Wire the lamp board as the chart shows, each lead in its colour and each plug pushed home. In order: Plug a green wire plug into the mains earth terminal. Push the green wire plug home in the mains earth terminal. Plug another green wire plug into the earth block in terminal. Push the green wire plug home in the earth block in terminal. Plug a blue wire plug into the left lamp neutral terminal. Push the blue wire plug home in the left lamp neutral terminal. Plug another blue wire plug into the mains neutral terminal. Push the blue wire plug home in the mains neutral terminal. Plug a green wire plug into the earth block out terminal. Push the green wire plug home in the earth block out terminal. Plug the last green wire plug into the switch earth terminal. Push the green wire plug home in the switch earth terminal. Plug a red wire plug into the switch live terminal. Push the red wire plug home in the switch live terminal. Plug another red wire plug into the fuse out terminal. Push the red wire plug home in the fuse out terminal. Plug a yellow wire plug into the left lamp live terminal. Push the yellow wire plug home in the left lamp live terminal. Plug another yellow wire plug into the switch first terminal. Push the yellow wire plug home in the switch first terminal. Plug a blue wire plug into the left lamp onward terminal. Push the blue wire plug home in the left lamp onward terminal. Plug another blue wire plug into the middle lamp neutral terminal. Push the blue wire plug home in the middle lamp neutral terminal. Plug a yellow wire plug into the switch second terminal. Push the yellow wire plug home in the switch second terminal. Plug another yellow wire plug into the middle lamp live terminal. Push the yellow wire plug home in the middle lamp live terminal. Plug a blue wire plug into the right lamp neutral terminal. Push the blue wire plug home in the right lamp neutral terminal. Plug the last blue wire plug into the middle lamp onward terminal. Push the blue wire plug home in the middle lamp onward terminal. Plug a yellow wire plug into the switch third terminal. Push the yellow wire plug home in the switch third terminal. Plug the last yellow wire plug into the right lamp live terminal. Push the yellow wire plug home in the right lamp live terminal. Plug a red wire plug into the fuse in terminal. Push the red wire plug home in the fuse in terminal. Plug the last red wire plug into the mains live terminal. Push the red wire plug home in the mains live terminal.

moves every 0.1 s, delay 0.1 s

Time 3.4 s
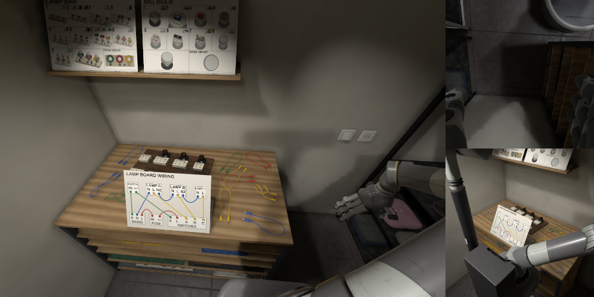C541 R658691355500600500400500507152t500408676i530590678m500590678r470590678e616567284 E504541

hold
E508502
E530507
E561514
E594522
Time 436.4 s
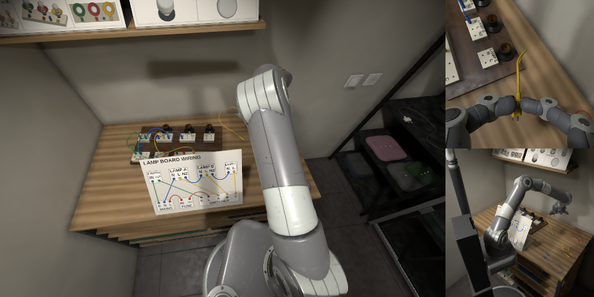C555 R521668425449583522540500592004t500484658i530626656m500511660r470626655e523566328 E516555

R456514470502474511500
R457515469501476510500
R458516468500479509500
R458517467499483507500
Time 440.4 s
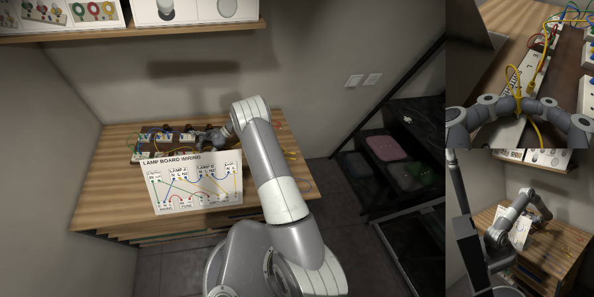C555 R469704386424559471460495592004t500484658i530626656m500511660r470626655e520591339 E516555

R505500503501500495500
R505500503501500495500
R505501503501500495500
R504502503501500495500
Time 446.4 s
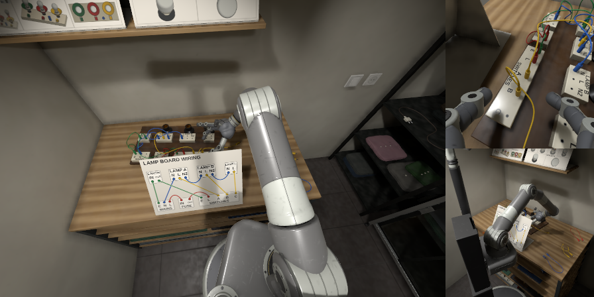C555 R483690391430566471460498592081t500446677i530624658m500551678r470625657e524582337 E516555

R513459508504499471500e465465467
R511458508505498468500e463471466
R514455508506497471500e470477469
R527467511507496477500
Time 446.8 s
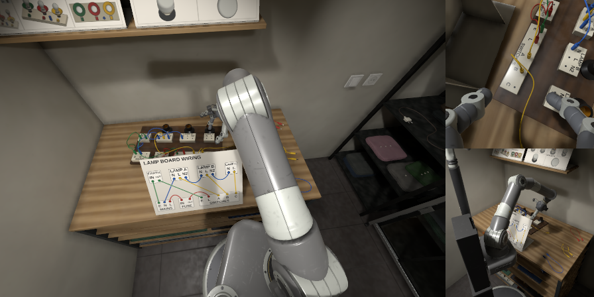C555 R492669396467592478461508592081t500446676i530625657m500551678r470625657e510564321 E516555

R541487517509495484500
R547509521510495488500
R546523521511495489500
R537536516512495489500
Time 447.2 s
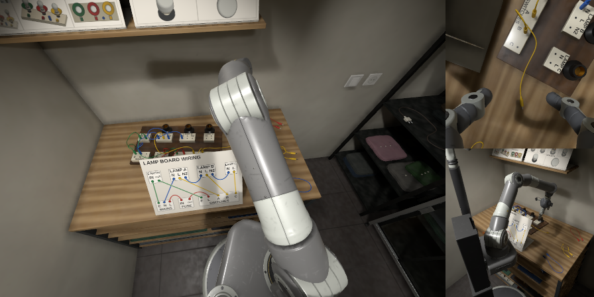C555 R509669403486598489456504590081t500446676i530625657m500551678r470625657e509563319 E516555

R527547513513495488500e484514502
R517552509512496489500e479518501
R510553504511497491500e480519502
R506547501508498494500e484518503
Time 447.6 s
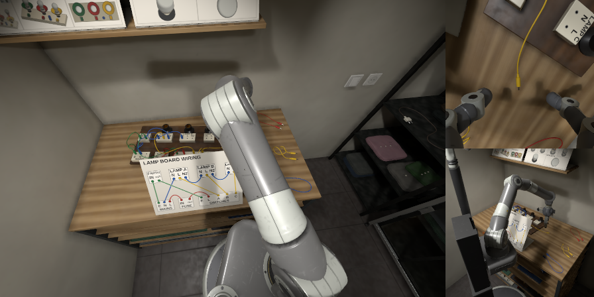C555 R520689409501600505451496587081t500446676i530625657m500551678r470625657e505568321 E516555

R503539500505499497500
R501526500
R500511500
hold
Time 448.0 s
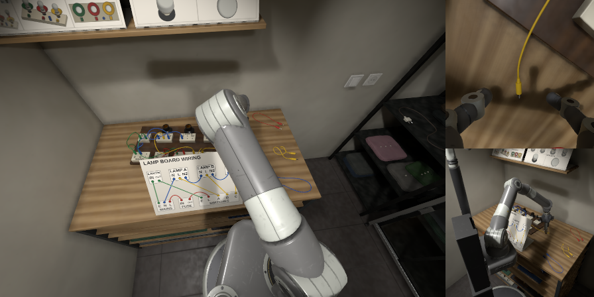C555 R522704409505599511449493586081t500446676i530625657m500551678r470625657e501576324 E516555

R499500499
hold
hold
R502511501500497499500t500505500m500495499
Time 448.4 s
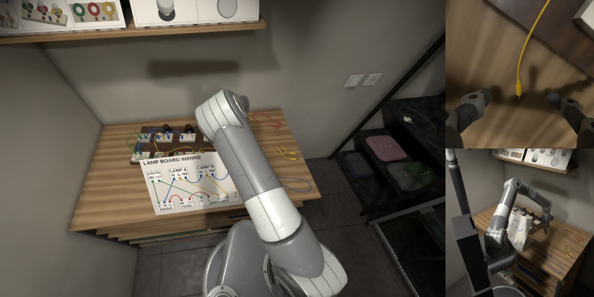C555 R521704409505599511449493586081t500446676i530625657m500551678r470625657e501576324 E516555

R504522502500494499500t500511491m500488489
R504527503500494500500t500512489m500488488
R503525504501496500500t500512485m500487484
R501521501t500511487m500489490
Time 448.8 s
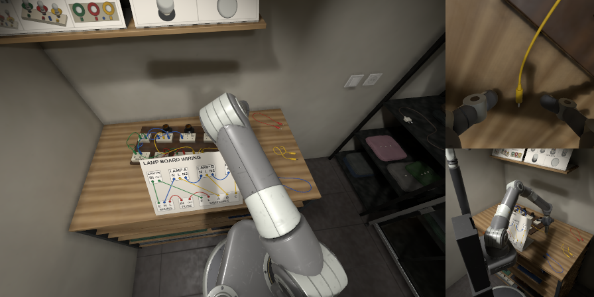C555 R522714410505599512443494582055t500459666i530625657m500537666r470625657e502582328 E516555

R500517500500499500500m500490494
R500509500t500505496m500491499
Rt500503499m500490500
R500502499t500503501m500495500
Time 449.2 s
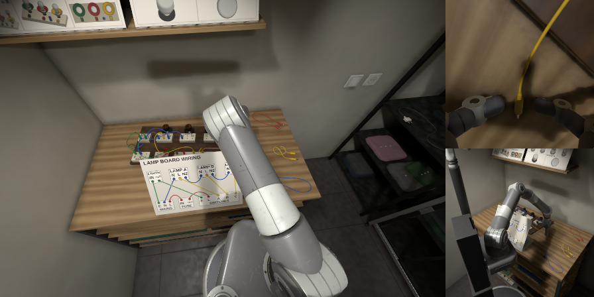C555 R522719411505599512442493581035t500468656i530627654m500526660r470625657e503585330 E516555

Rt500505502m500495500
Rt500506501
hold
Rt500504500
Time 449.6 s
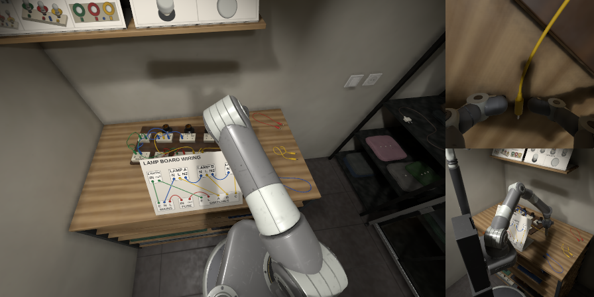C555 R522719411504599512442492581025t500472658i530627654m500521660r470625657e504584330 E516555

Rt500504500
Rt500504500
Rt500504500m500495500
Rt500505500
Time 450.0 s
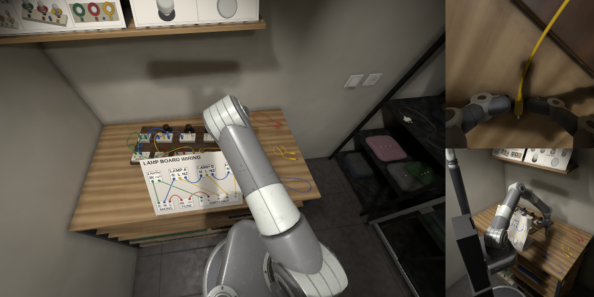C555 R522719411504599512442492581020t500476658i530627654m500520660r470625657e504584330 E516555

Rm500495500
Rt500504500m500495500
Rt500504500m500495500
Rt500504500m500495500
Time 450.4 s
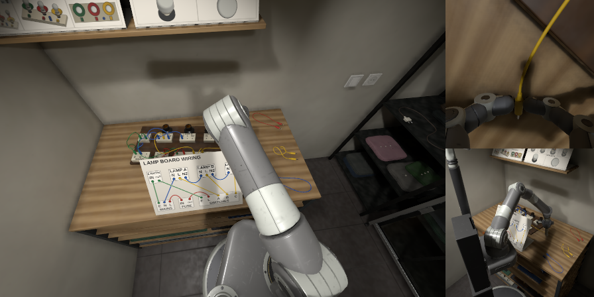C555 R522719411504599512442492581010t500481658i530627654m500514660r470625657e504584330 E516555

Rt500504500m500494500
Rt500500499m500499499
Rt500502497i500495505m500495496r500498502
Ri500493506m500495496r500497503
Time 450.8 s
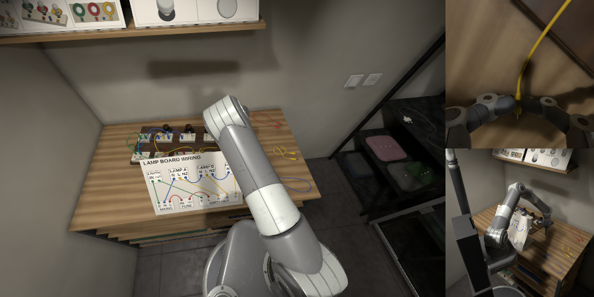C555 R522719411504599512442492581005t500483658i530627654m500510660r470625657e504584330 E516555

Rt500504498m500494497r500496503
Ri500493506r500496503
R501502499499500499500t500505498i500493506m500493497r500497503
Rt500506498r500493505
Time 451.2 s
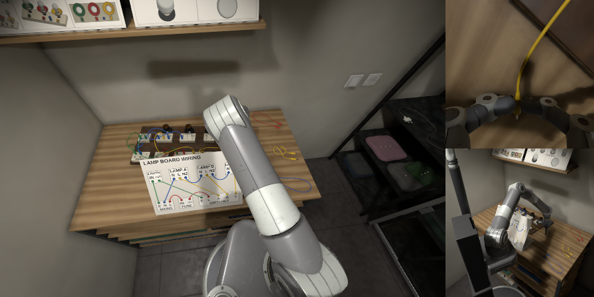C555 R522719411504599513442492581004t500483658i530626655m500510660r470620661e504584330 E516555

Rt500506497m500492496r500493505
Ri500501500r500508493
Rr500510492
Ri500500501r500510492
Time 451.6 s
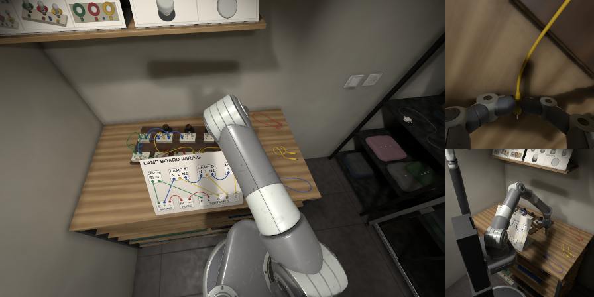C555 R522719411504599513442492581004t500483658i530627655m500511660r470623659e504584330 E516555

Ri500498503
Ri500496504
Ri500495505
hold
hold
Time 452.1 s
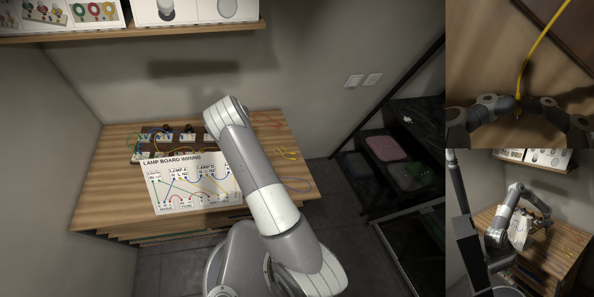C555 R522719411504599513442492581004t500483658i530627655m500511660r470626656e504584330 E516555

hold
hold
R501491499i500502498m500493497r500502498
R500480499e495491493
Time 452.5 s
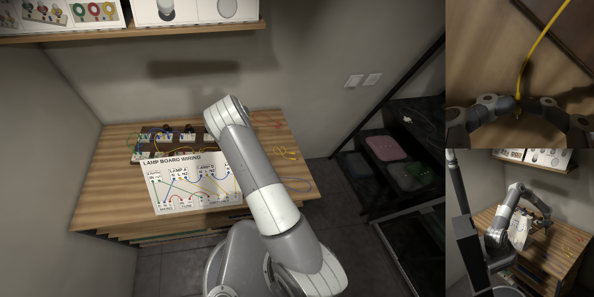C555 R522718411504599513442492581004t500483658i530626655m500510660r470626656e504584330 E516555

R496471499498502501500i500502498r500502498e496487491
R492466498496503504500i500502498m500493496r500502498e501485493
R488460498493505507500i500502498
R485456498492508509500
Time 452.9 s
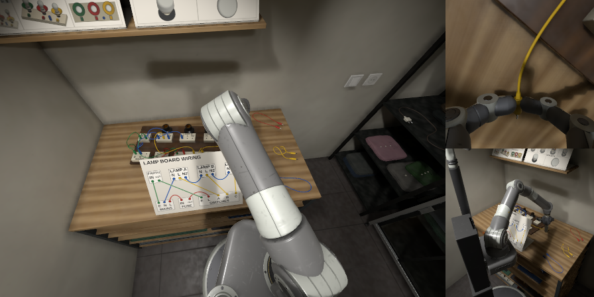C555 R521707410502599510444493583004t500483658i530626656m500511661r470628654e503578327 E516555

R482452497491509511500
R478450496491509512500
R474451497492508511500
R469454497493507511500e507487494
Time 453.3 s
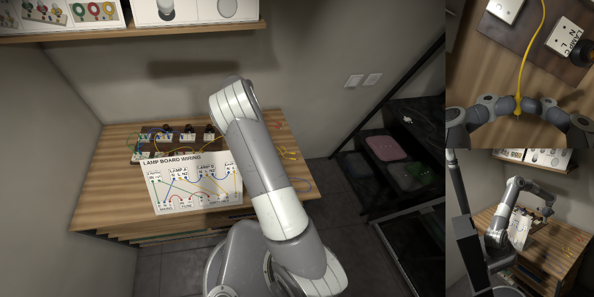C555 R512686408487599499456495590004t500483658i530628654m500511661r470629653e509569324 E516555

R464459498493508514500e507491497
R461464499492510517500
R459468500492511519500
R456472500492511520500
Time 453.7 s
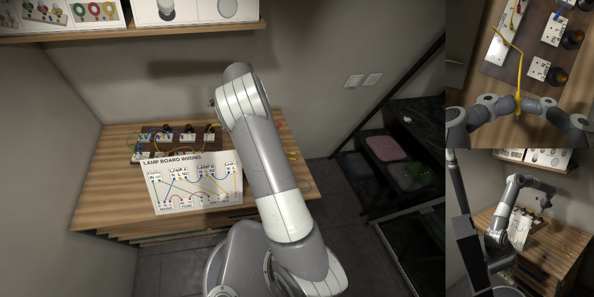C555 R494667407464593491470498596004t500483658i530628654m500511661r470629653e513563322 E516555

R453477499494511519500
R451484499495510518500e499499499
R449493501497510516500e493503499
R449503505498511515500e491506500
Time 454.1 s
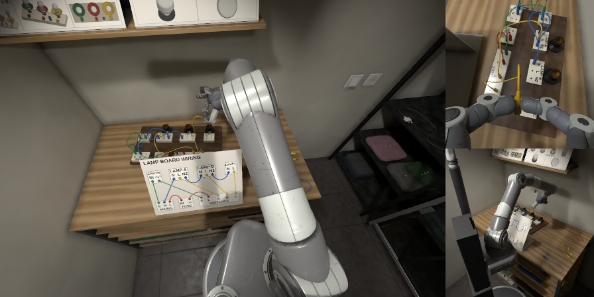C555 R476658407442581491484500599004t500483658i530628654m500511661r470629653e514563322 E516555

R450514507499512515500e490511503
R453524509500512515500
R459534510501511514500
R468542511501508512500
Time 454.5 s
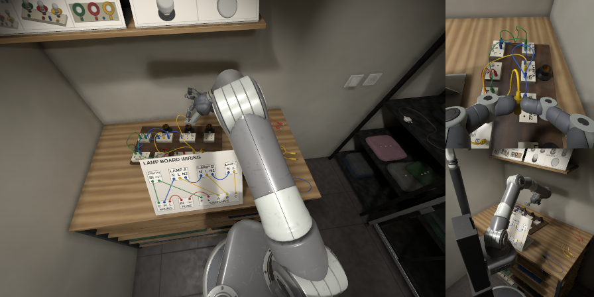C555 R453663410425567500500501600004t500483658i530628654m500511661r470629653e510568324 E516555

R481549511502506511500
R492552510502505511500e503540521
R498550507501504508500
R499545503501503504500
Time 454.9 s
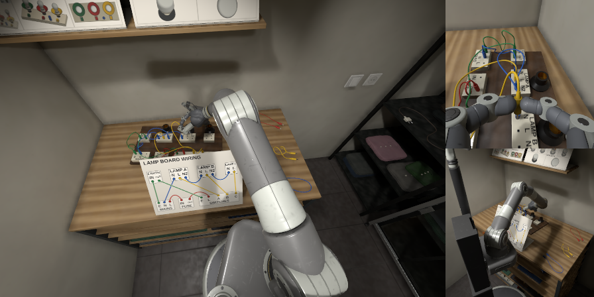C555 R443683414416553507509501600004t500483658i530628654m500511661r470629653e509584332 E516555

R500537501
R500528500
R501516500
hold
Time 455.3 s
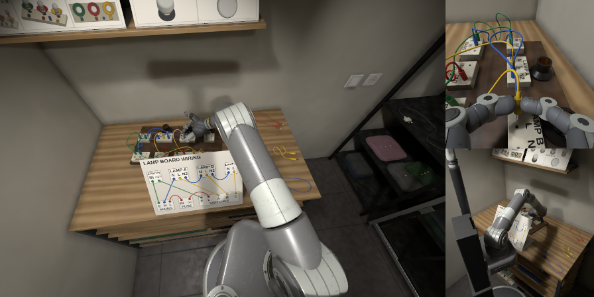C555 R442699415414550509511500599004t500483658i530628654m500511661r470629653e510596337 E516555

hold
hold
R503504499500500503500
R505507499501500505500
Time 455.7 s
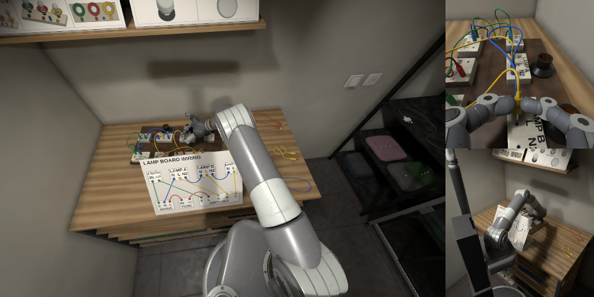C555 R443700415414550510511500599004t500483658i530628654m500511661r470629653e510597338 E516555

R504507500
R501504500500500501500
R500503500
R500502500
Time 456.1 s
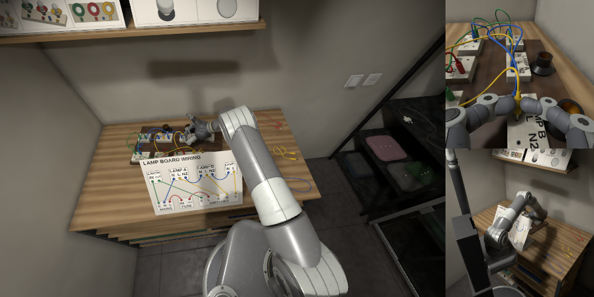C555 R444703415412546510511500599004t500483658i530628654m500511661r470629653e513600339 E516555

hold
hold
hold
R502501500
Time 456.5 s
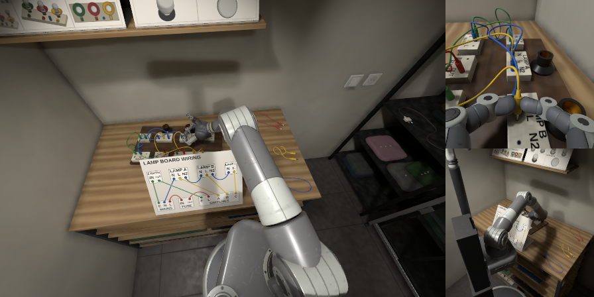C555 R444703415412546510511500599004t500483658i530628654m500511661r470629653e513600339 E516555

R503502500
R504502499499500496500
R504502499499500493500
R504501499499500491500
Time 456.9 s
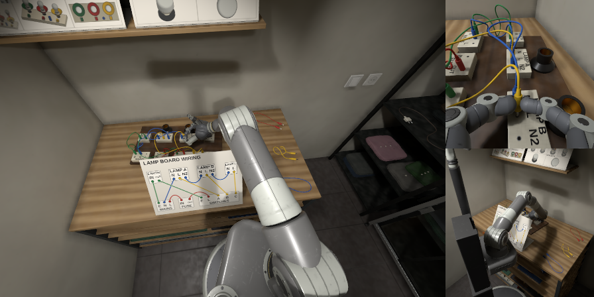C555 R445704415414550510511500599004t500483658i530628654m500511661r470629653e512600339 E516555

R504501499499500491500e487491492
R503501500499500491500
R503502500499500491500
R503502500499500491500
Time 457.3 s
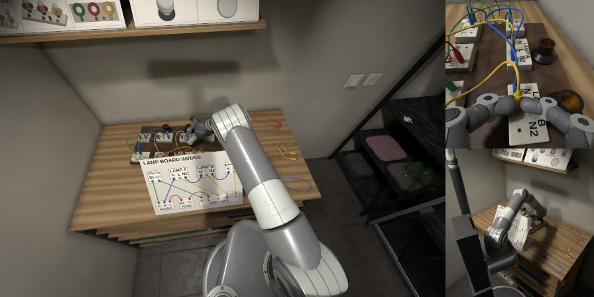C555 R447704415422562509512501599004t500483658i530628654m500511661r470629653e506595336 E516555

R503502500499500491500
R502501499
R501502499500500498500
R502503500
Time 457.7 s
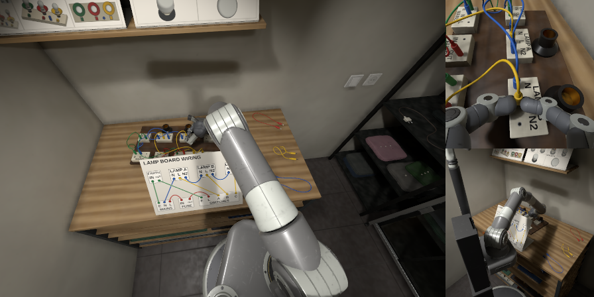C555 R448705415427568508512500599004t500483658i530628654m500511661r470629653e504594334 E516555

R502504500
hold
hold
hold
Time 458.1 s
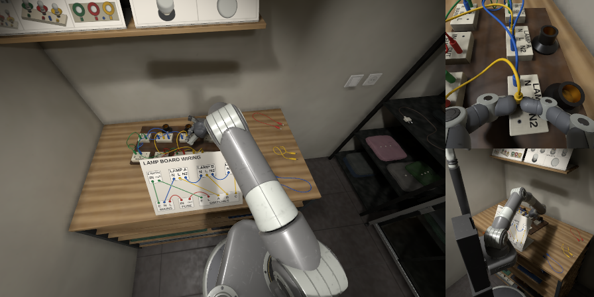C555 R449706415427568508512500599004t500483658i530628654m500511661r470629653e504594334 E516555

Rt500503499m500496498
R500499500t500499500m500499500
Rt500498500m500502500
Rt500497500m500503500
Rt500496500m500504500
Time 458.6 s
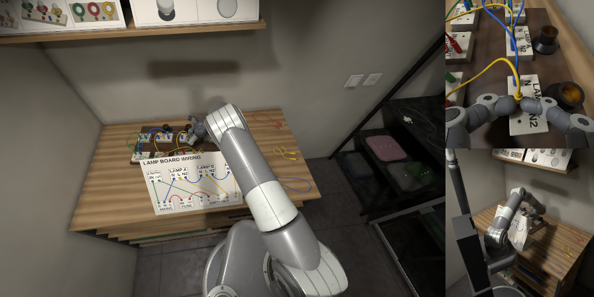C555 R449706415427568508512500599006t500482658i530628654m500511661r470629653e504594334 E516555

Rt500499500i500499501m500505500r500499501
Ri500498502r500497502
Rt500501500r500497503
R499496499501500502500t500501500i500498502r500498502
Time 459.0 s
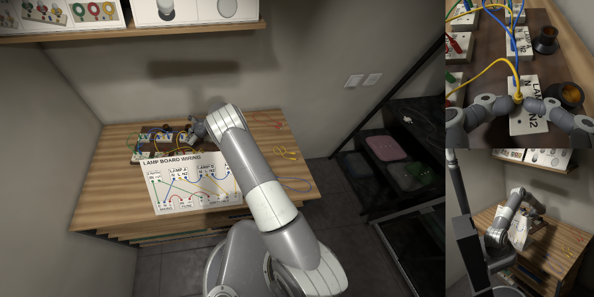C555 R449706415427568508512500599012t500481658i530627655m500516661r470626655e504594334 E516555

R497489499501500506500m500500499r500499501
R496486500501500509500
R497487500501500509500
R498491500500500507500
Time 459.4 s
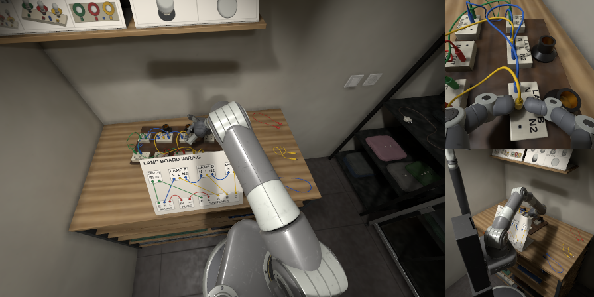C555 R447702415422562509512500599012t500481658i530625657m500516660r470625657e506593335 E516555

R499495500
hold
hold
hold
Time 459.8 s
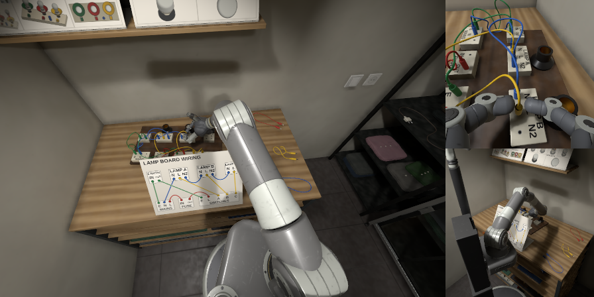C555 R447699414419558509512500599012t500481658i530625657m500516660r470625657e509592335 E516555

R502501500t500505500m500495500
hold
R501503500t500505500
R500504500t500504500m500495500
R500505500t500504500m500495500
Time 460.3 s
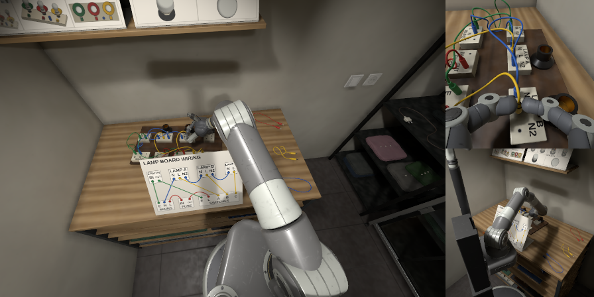C555 R447700415419558509512501599003t500486658i530625657m500512660r470625657e509593336 E516555

R500506500m500500501
R500507500t500502499i500499501m500496498r500499501
R500509500t500503498i500497503m500493496r500495504
R500511500t500504497i500495504m500491495r500493506
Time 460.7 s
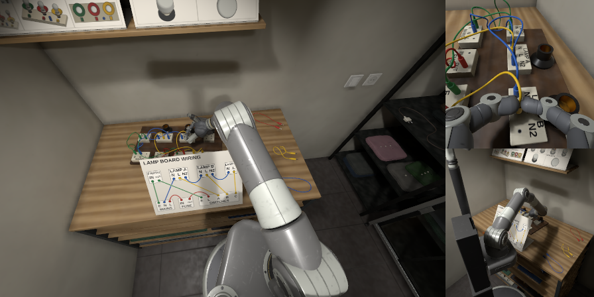C555 R447701415419557509512500599001t500487658i530625657m500511661r470625657e509594337 E516555

R500512501i500495505r500493506
R500510501i500496504m500490495r500493505
R501510500t500506498i500494505r500493505
Ri500495504m500489495r500494504
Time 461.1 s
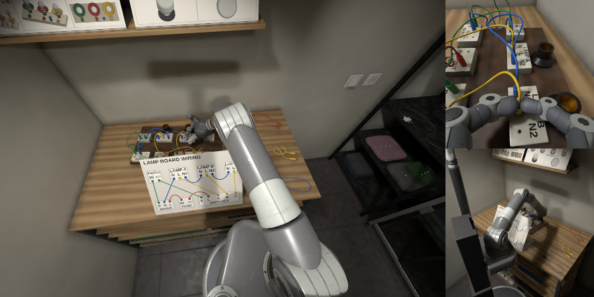C555 R446702415418557509512500599001t500486657i530620661m500510660r470617663e509595337 E516555

Rt500507497i500497502m500489494r500495504
hold
Rt500508496i500502498m500487493r500496503
R501509500t500508497i500505496r500496502
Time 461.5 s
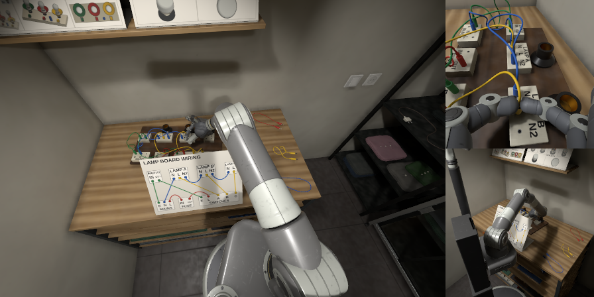C555 R446702415418557509512500599001t500486657i530612668m500510660r470611668e509595337 E516555

R501504500t500499505i500505496m500498502r500502498e496502499
R502499500t500478516i500513490m500516511r500511492
R508493499t500468517m500538517r500515489
R517487497t500463515i500509493m500536513r500512491
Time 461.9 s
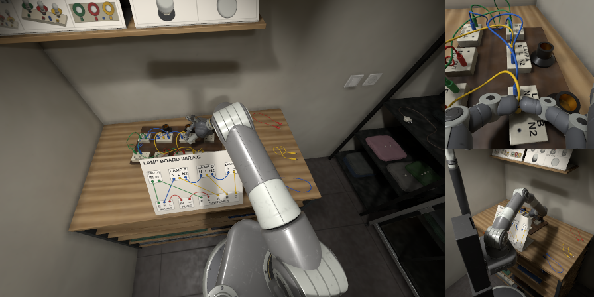C555 R448701415419558509512501599015t500479666i530615665m500517667r470614665e509593336 E516555

R524478497500500497500t500473506i500505496m500527507r500508494
R526472496499499493500t500485502i500504496m500512502
R525463496497499487500
R524456496495499481500i500504496e485463474
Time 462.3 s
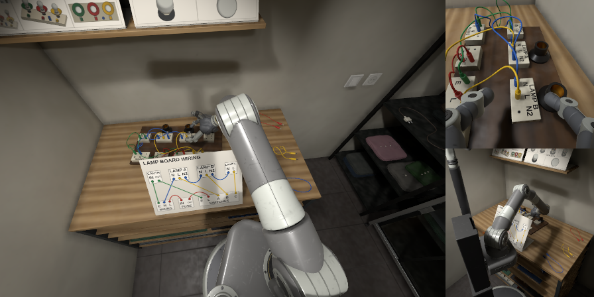C555 R457693414422562509512500599079t500447677i530622660m500549678r470625657e511584333 E516555

R519455496492498474500i500503497e475474473
R514459497489498469500r500502498e471489477
R521462494490504472500e476489478
R533465487493511478500i500503497
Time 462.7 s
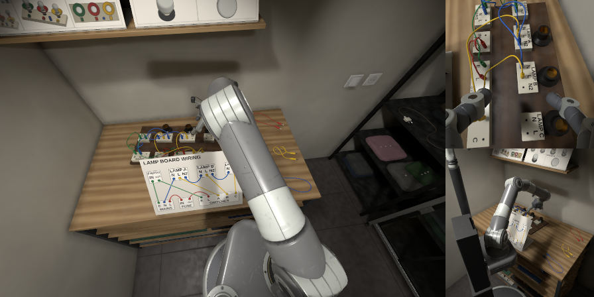C555 R466675412448586500512507599081t500446676i530620661m500551678r470623658e502573323 E516555

R544473479496520485500
R549486475498528491500i500503497
R548496474499532493500i500503497e488475465
R547500474499534493500i500503497e484484467
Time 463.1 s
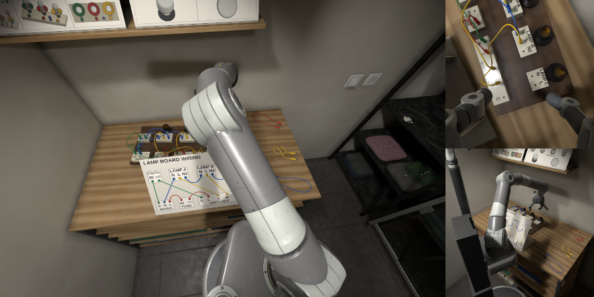C555 R484664404470595505542508590081t500446676i530619662m500551678r470623659e497560309 E516555

R544502474498535494500i500507494e483491471
R542504476497536494500
R540504479496536494500
R538505480496536494500i500503497
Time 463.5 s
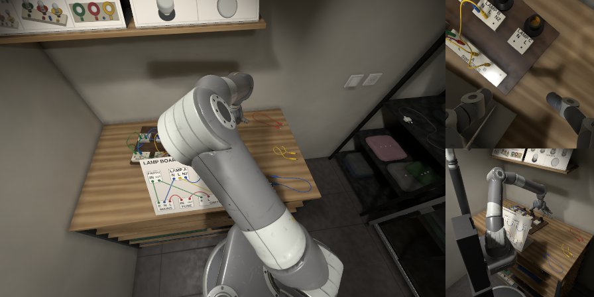C555 R505665393483597516583505556081t500446676i530622660m500551678r470623659e491555297 E516555

R538505479496536495500e478515491
R538504477495536496500e479518495
R538505478494536496500
R538506481494535497500
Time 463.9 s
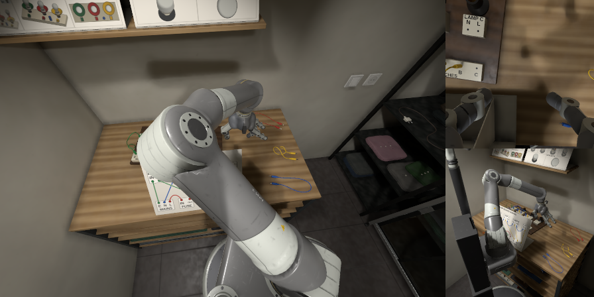C555 R522667384498599514600502504081t500446676i530624657m500551678r470623659e482560292 E516555

R538506481494535498500
R539506480494536499500
R539508480493536500500
R540510481493536501500e505521527
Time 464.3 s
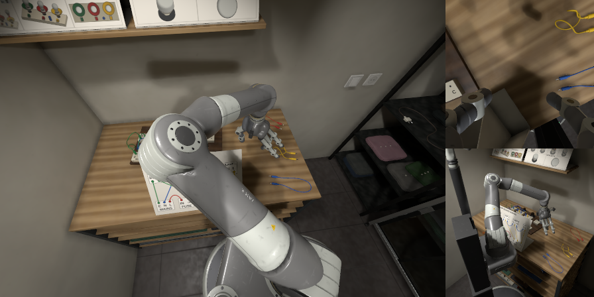C555 R539669374506600504587497451081t500446676i530625657m500551678r470623659e479568297 E516555

R542514481494535501500e509522531
R542519480495535502500e515521534
R540527482495535503500e520524537
R538535484496535504500e525530540
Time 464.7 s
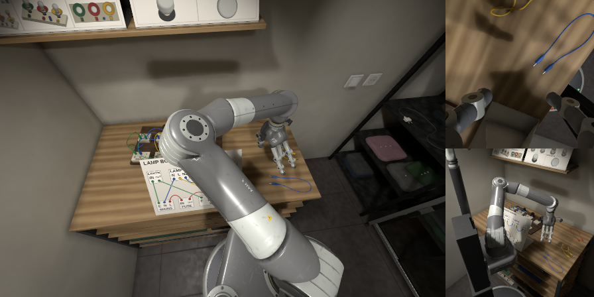C555 R557676366502600493548493413081t500446676i530625657m500551678r470623659e483578310 E516555

R534542485497534504500
R528545486497531504500
R518541490498521503500
R510535494500510501500
